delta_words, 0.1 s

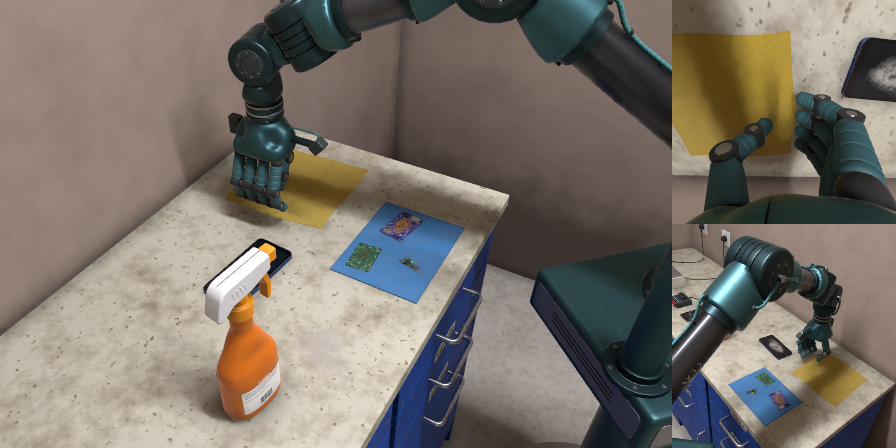R -114 636 851, 0 100 0, -46 0 -89, 27, tips 0 -24 144, 35 22 147, 12 22 146, -12 22 146, -35 21 147. Camera 681, 0 64 77, 100 1 0

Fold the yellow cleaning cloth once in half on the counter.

R right 3 down 21 away 6 tipaway 0 open 1t500499501i500501500m500499501r500501500l500501500
